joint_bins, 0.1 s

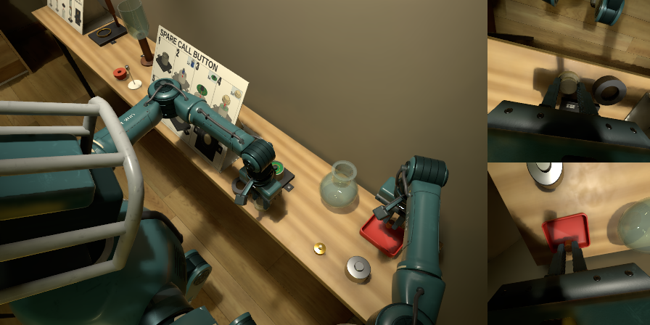R joints 90 35 -87 65 -91 92 -153, 584 -257 76, 0 0 -100, -6 100 0, 13. L joints 87 20 -93 103 86 -87 86, 406 24 26, 0 0 -100, -6 100 0, 32. Torso joints 257. Base. Camera 130 -321 817, 33 49 -81, 76 -64 -8

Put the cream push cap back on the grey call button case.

128 128 128 128 128 128 128 17 128 128 128 128 128 128 128 56 128 128 128 128
